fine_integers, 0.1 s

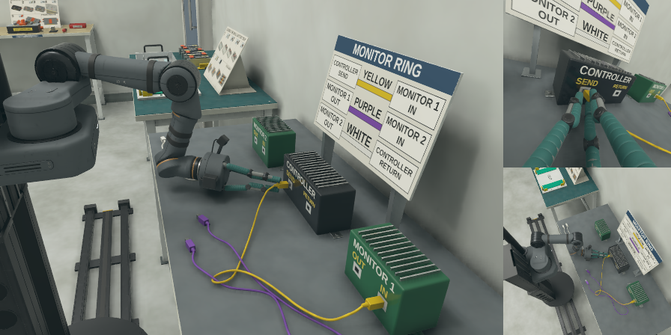R 590 -66 48, 87 -48 -9, -15 -44 89, 17. Base. Camera 267 -932 560, 25 86 -45, 96 -28 0
58971,-6646,4796,17183,5275,11435,1666,0,0,0

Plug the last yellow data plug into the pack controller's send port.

59756,-6460,4696,17186,5308,11450,0,-1,-1,0
